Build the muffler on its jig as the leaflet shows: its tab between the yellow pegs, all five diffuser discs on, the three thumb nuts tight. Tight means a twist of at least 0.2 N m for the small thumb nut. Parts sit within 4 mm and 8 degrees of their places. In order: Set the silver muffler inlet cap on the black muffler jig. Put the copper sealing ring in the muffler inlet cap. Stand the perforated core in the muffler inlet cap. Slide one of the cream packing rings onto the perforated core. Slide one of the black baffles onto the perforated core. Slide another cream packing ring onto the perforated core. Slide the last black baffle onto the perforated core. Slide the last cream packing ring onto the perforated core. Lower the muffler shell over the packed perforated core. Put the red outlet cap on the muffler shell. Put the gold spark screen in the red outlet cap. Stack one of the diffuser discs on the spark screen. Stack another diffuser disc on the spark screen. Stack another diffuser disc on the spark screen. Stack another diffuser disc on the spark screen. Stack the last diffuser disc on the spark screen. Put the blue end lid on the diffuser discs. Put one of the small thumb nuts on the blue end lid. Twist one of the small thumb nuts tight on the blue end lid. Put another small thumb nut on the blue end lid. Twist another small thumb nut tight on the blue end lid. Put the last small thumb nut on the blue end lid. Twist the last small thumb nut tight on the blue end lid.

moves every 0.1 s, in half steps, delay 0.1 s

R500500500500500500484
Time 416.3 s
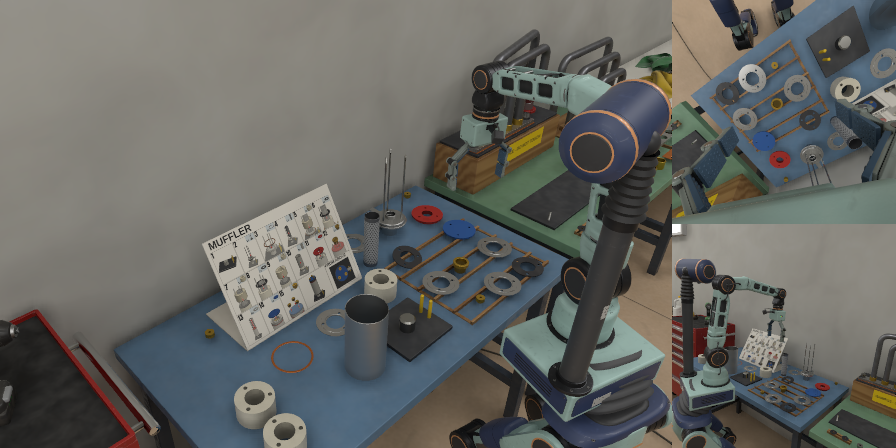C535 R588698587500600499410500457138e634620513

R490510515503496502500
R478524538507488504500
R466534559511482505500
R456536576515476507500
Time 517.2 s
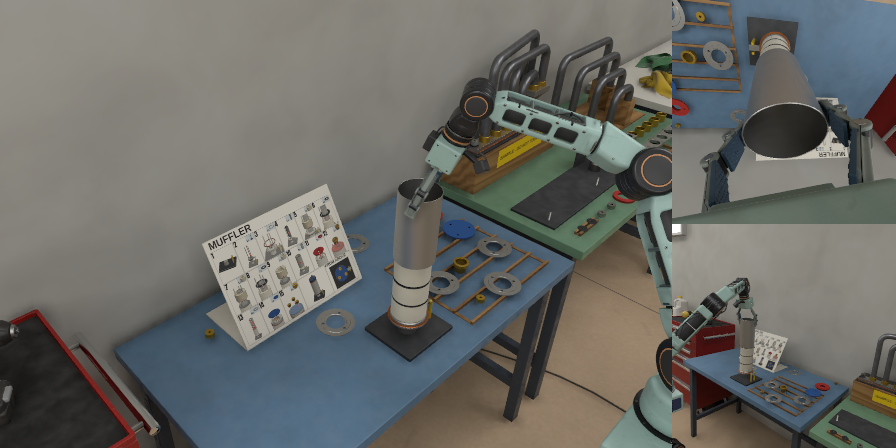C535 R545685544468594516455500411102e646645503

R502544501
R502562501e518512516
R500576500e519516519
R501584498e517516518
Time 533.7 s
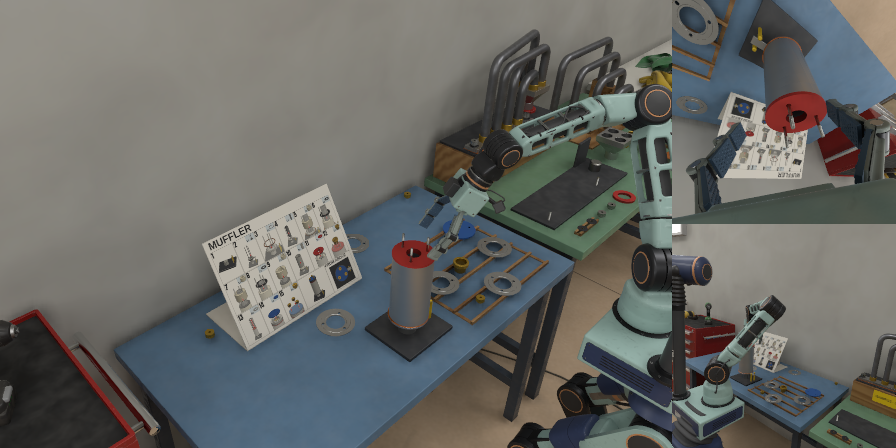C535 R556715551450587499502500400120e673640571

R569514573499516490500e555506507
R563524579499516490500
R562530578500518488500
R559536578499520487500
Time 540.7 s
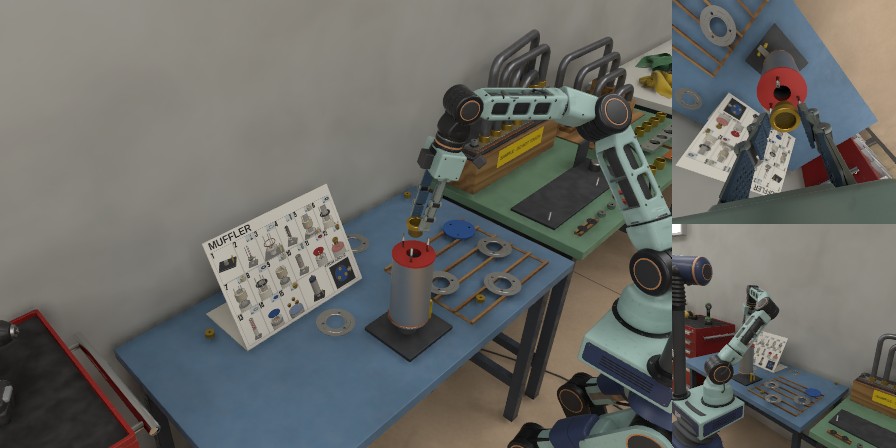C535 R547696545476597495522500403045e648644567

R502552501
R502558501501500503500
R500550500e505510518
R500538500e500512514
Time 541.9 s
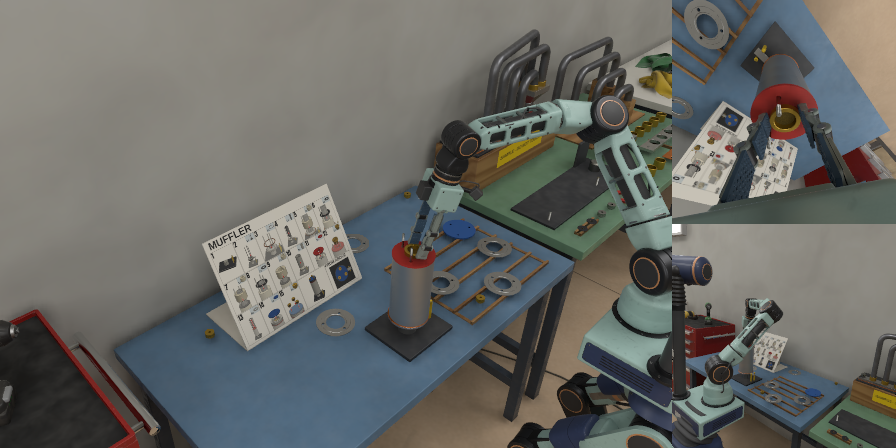C535 R548716545475597495522501402045e650648572

R500502500503500499540
R500500500503500499540
R500500500500500500540
R503498502500500500540
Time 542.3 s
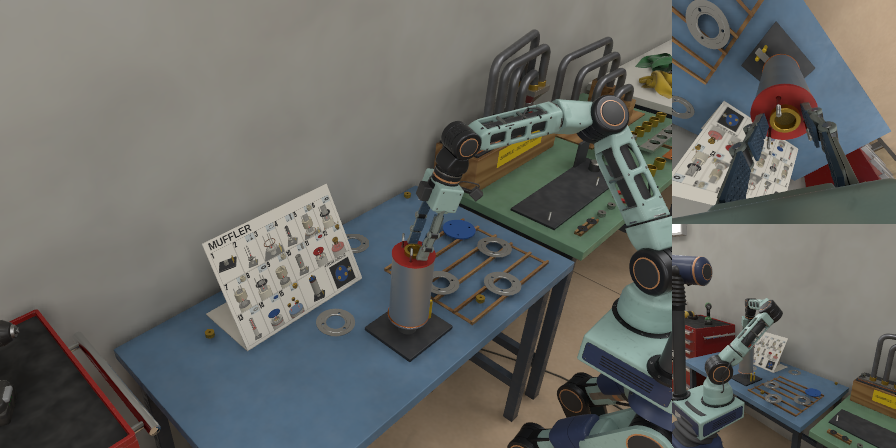C535 R548716545475597496522502402060e650647571

R518496512500498500540
R538496522499498502540
R559504538497498505500e573496528
R572518544497494508500e590506537
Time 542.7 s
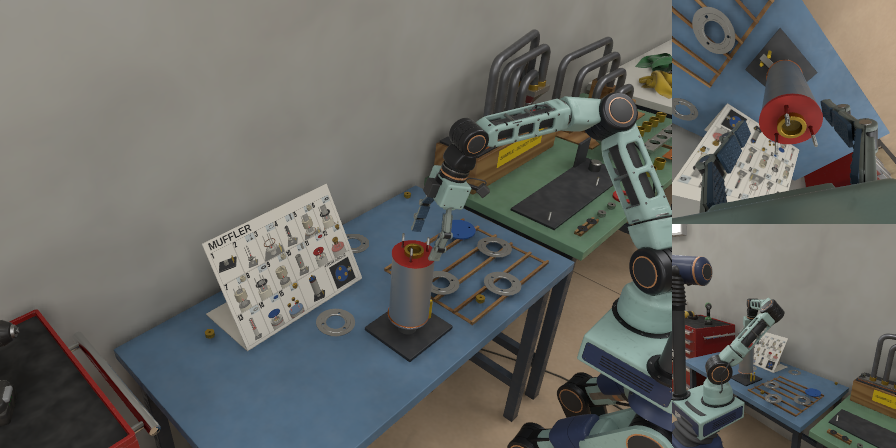C535 R553715548474596495523502403116e655646573

R580526549497494508500e602514537
R582528550497494508500e604520534
R582528550497492508500e604528531
R583530551496494507500e605538530
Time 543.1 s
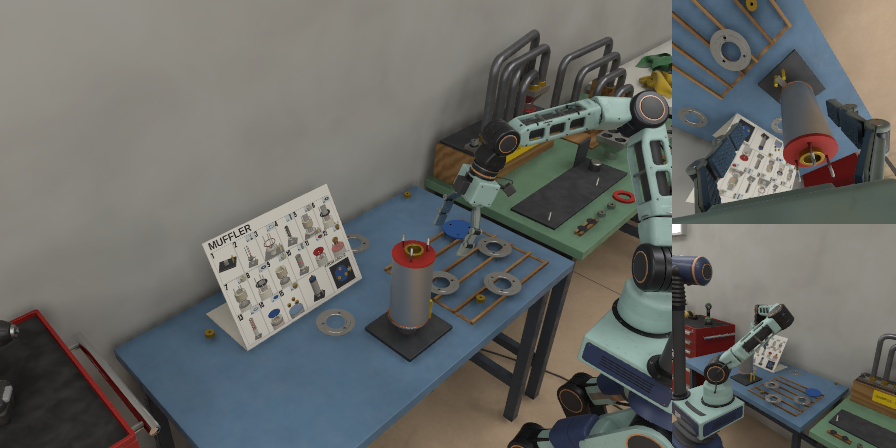C535 R571721559467594492527502404120e677649580

R585532550496494507500
R583532549496494507500
R582532550496494507500
R582534550496494507500e600564507
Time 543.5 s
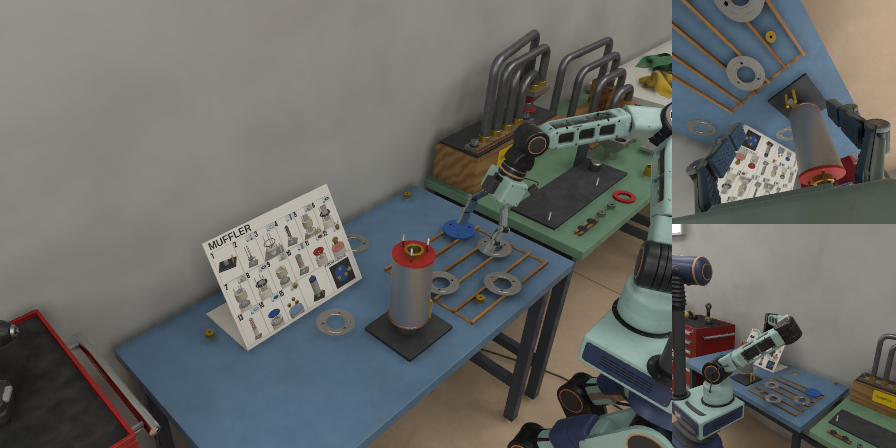C535 R589728570461591488532501405120e701658585

R582536550496494507500e596570502
R580538549497494505500e590570494
R578546545497494505500
R573554545497494505500
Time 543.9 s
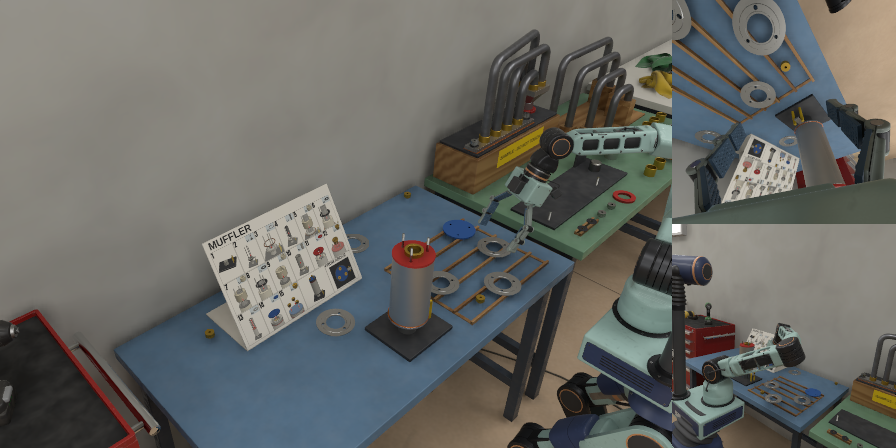C535 R607736581456588483536501407120e723673585

R562568537498496503500
R546582528499498502500e543558489
R529588518e525550497
R513580509e509536504
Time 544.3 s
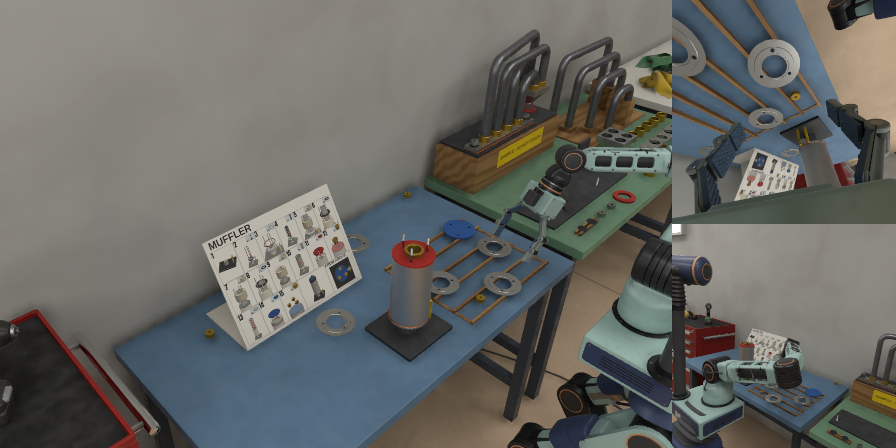C535 R619751588453586480539500408120e737688582

R503562502
R502540501
R502518501
hold
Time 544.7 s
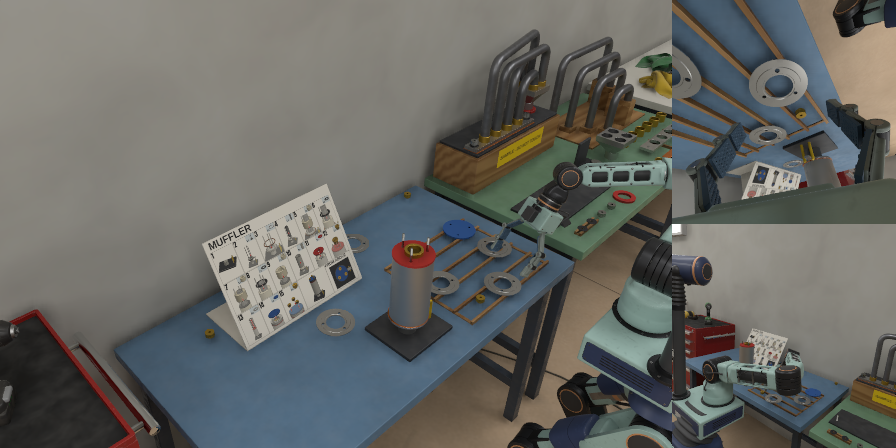C535 R620764588454587480539500408120e738695583

hold
R492526497
R484554495498500499500
R486566496e483530520
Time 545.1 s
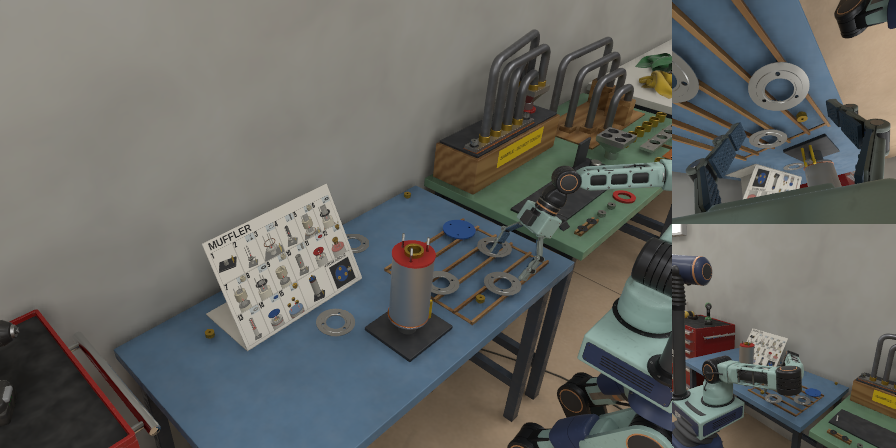C535 R619768588454587481539500408120e737695584

R492560497e489530514
R498544499e493520507
R500528500e498514503
R502514501
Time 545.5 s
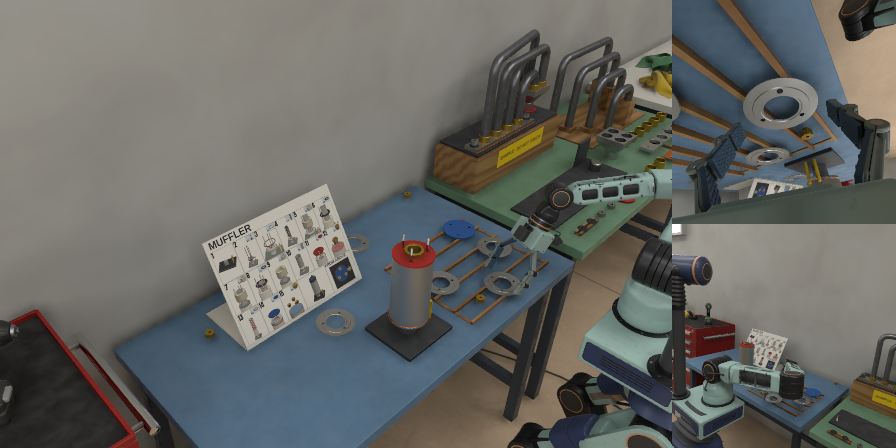C535 R618779587454587480539499408120e734701587

R500504500
hold
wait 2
R500500500500500500480
hold
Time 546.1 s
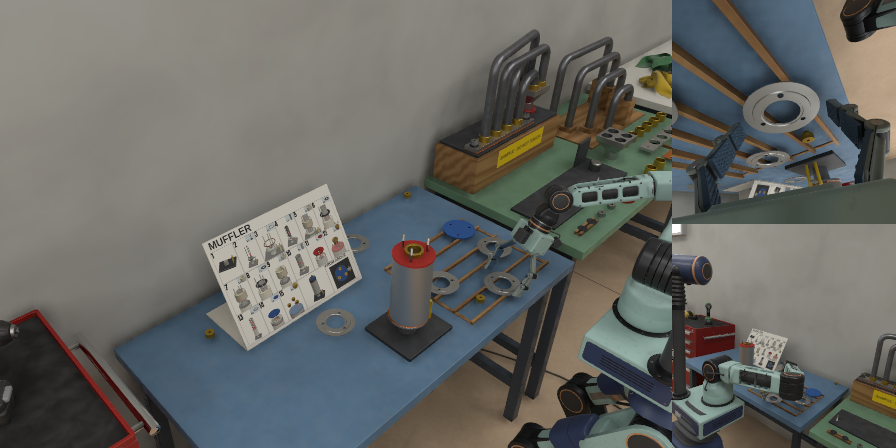C535 R618780587454587480539499408120e734702587

hold
hold
hold
hold
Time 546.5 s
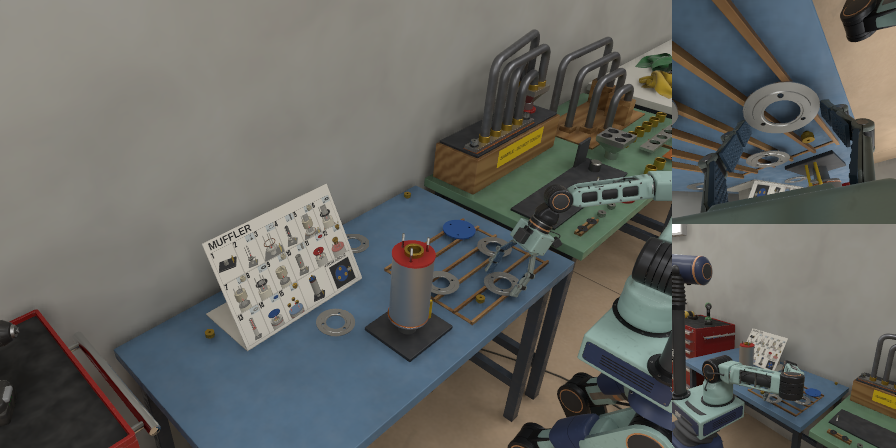C535 R618780587454587480539499408105e734702587

R498482499
R493452496
R483424489
R471410482e481454504
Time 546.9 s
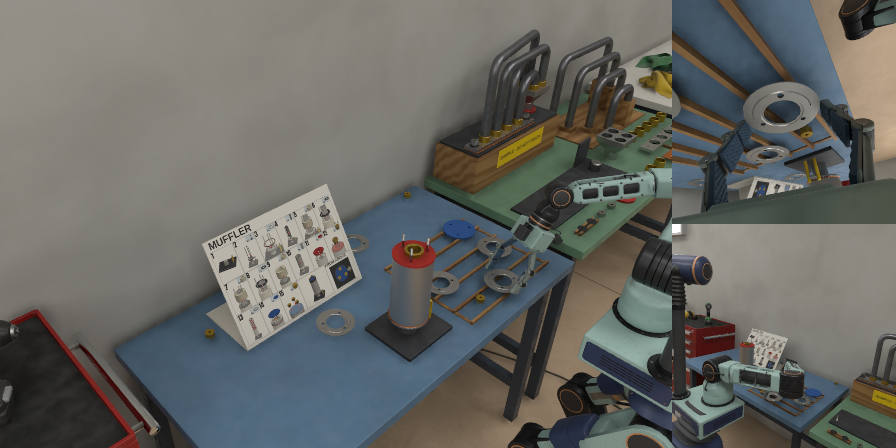C535 R617776587454587480539500408105e734699587

R460402477e471454508
R454404472e465454511
R449408469e456452512
R449414469e455454511
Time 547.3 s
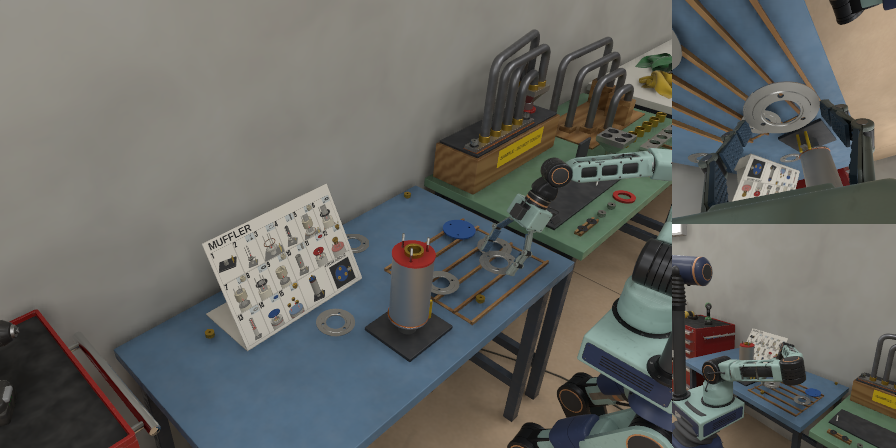C535 R609755582455587481539500408105e728688588

R444414469e450454511
R442414465e444452509
R438418463e441452507
R437420462e438454503
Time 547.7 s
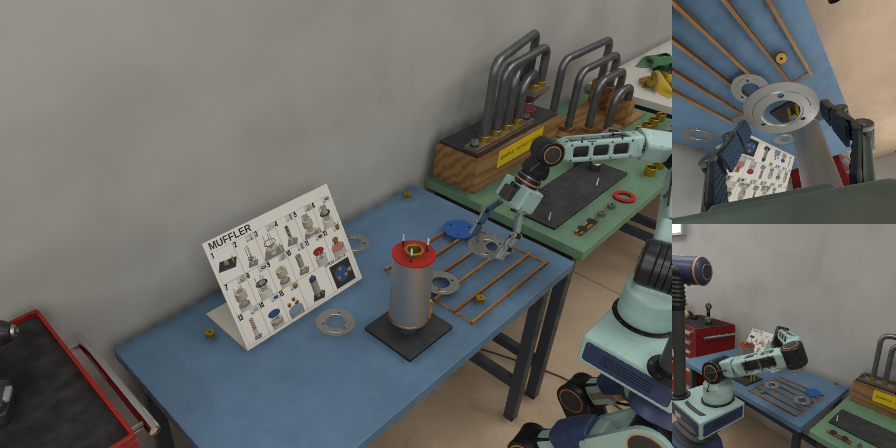C535 R597736575455587480539499408105e716676590

R434422462501500503500e436454499
R434426462e434456495
R431426460e429456492
R428428456e426458490
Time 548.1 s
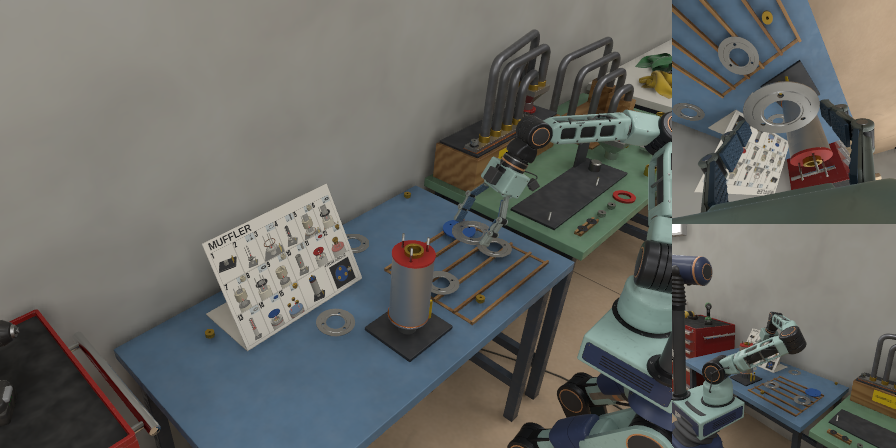C535 R583719567455587481539500408105e702666590

R430434457
R426436457
R421442453
R419448452
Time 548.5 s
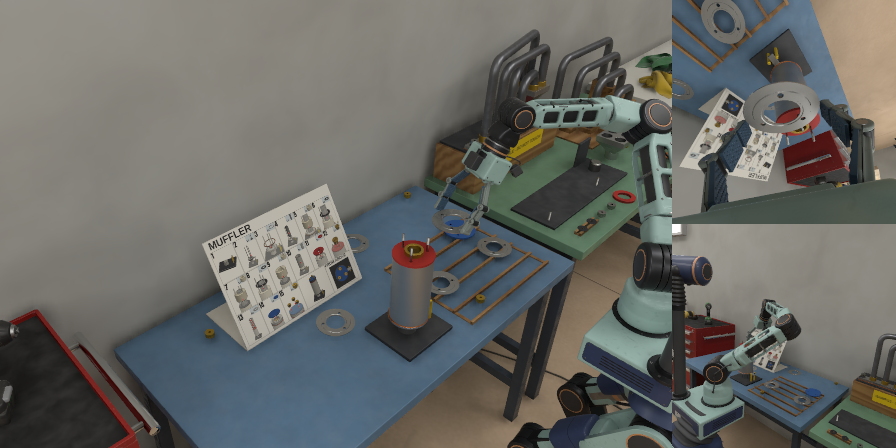C535 R567704558455587480539499408105e684656587

R423456453e421480475
R425466454
R437484464
R460500477
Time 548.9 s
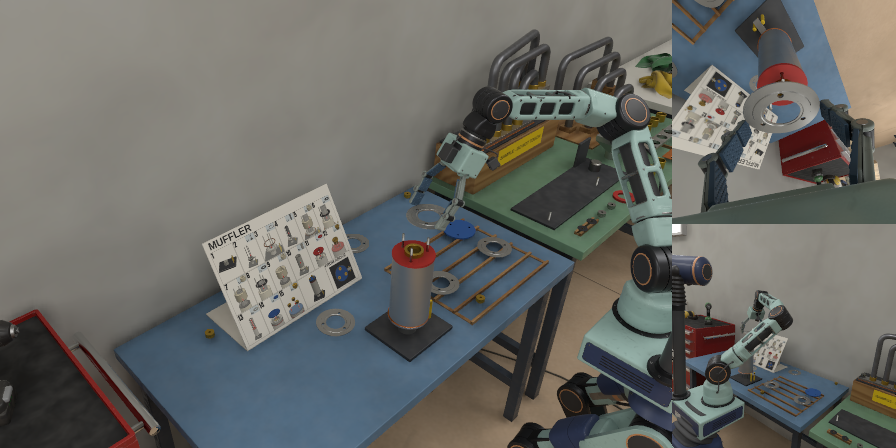C535 R550694547455587481539499408105e665651580

R480510490
R495512497
R500510500499500502500
R501504503
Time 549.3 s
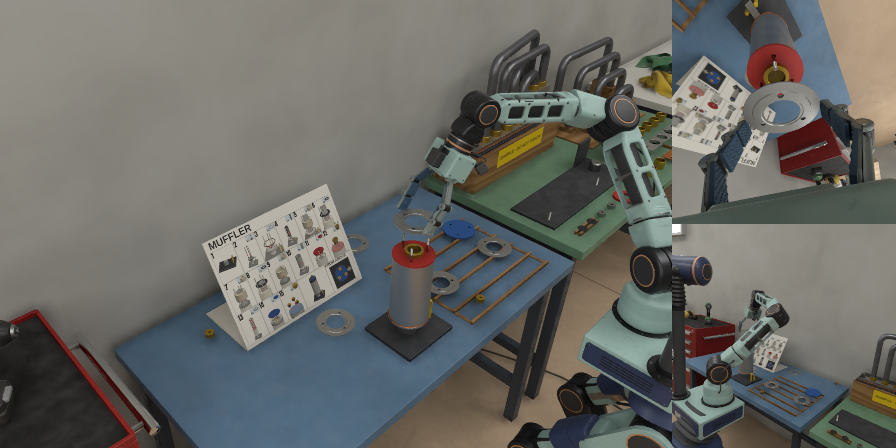C535 R544696544454587481539500408105e660650578

hold
hold
hold
hold
R502528501
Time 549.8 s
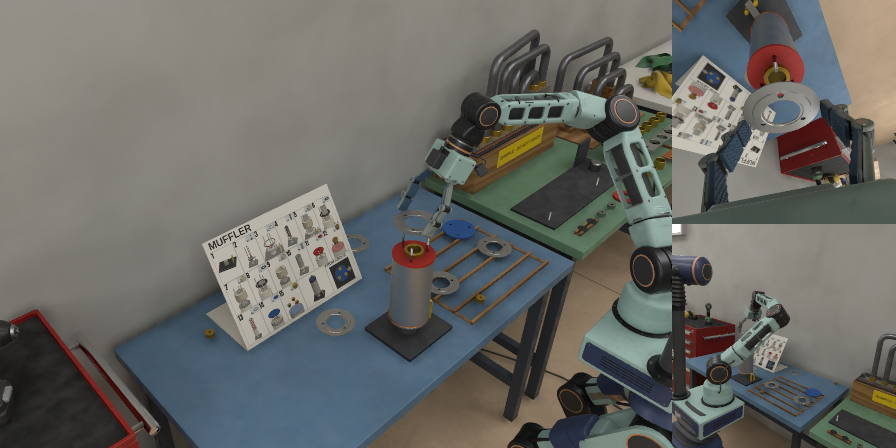C535 R544696544454587480539500408105e660651579

R502554501
R500556500e503514514
R501542498500500500500e500512512
R500530500e500508507
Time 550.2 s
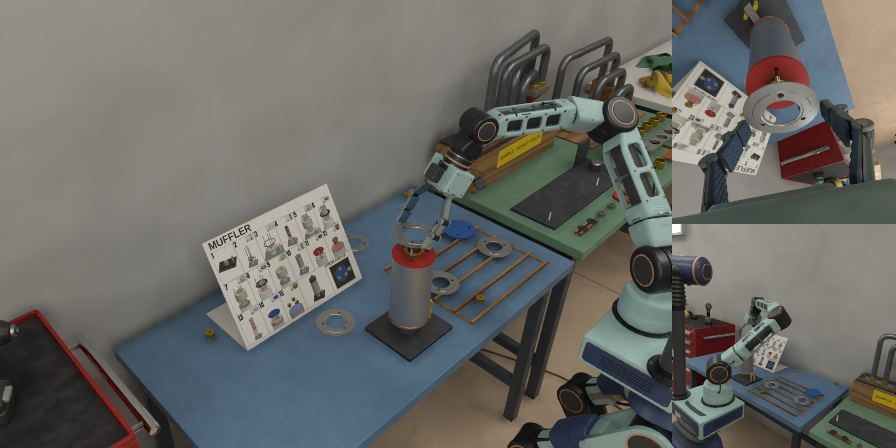C535 R544706544454587480539500408105e661652581

R502526501e500506504
R500534500e498508506
R500542500e499510509
R500538500e497510508
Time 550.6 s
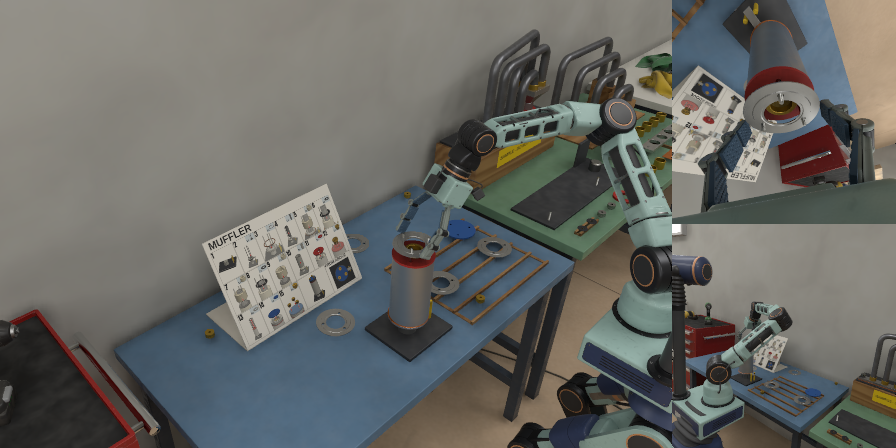C535 R544714544454587481539500408105e660654582

R502526501e500506504
R502512501e499502502
hold
hold
